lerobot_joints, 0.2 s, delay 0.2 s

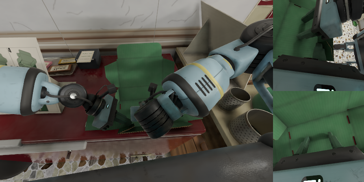R joints 129 20 -111 135 54 -89 124, 409 -73 18, 53 -4 -85, -8 -100 0, 63. L joints 136 34 -123 122 -44 24 134, 357 1 40, -25 -71 -66, -97 14 21, 0. Torso joints 353. Base. Head -8 52. Camera 205 -11 425, 61 -9 -79, -14 -99 0
{"right_j1.pos": 128.6, "right_j2.pos": 20.1, "right_j3.pos": -111.5, "right_j4.pos": 134.8, "right_j5.pos": 54.3, "right_j6.pos": -88.8, "right_j7.pos": 124.2, "right_grip.pos": 57, "left_j1.pos": 135.6, "left_j2.pos": 33.9, "left_j3.pos": -123.4, "left_j4.pos": 122.2, "left_j5.pos": -43.8, "left_j6.pos": 24.0, "left_j7.pos": 133.9, "left_grip.pos": 0, "t1.pos": 353.2, "forward.pos": 0.0, "left.pos": 0.0, "turn_left.pos": 0.0, "pan.pos": -8.1, "tilt.pos": 52.1}

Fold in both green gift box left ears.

{"right_j1.pos": 127.7, "right_j2.pos": 20.1, "right_j3.pos": -112.3, "right_j4.pos": 133.9, "right_j5.pos": 53.6, "right_j6.pos": -87.8, "right_j7.pos": 124.0, "right_grip.pos": 55, "left_j1.pos": 135.1, "left_j2.pos": 36.2, "left_j3.pos": -122.2, "left_j4.pos": 121.0, "left_j5.pos": -42.9, "left_j6.pos": 27.2, "left_j7.pos": 131.9, "left_grip.pos": 0, "t1.pos": 352.8, "forward.pos": -0.1, "left.pos": 0.1, "turn_left.pos": 0.0, "pan.pos": -8.2, "tilt.pos": 52.1}
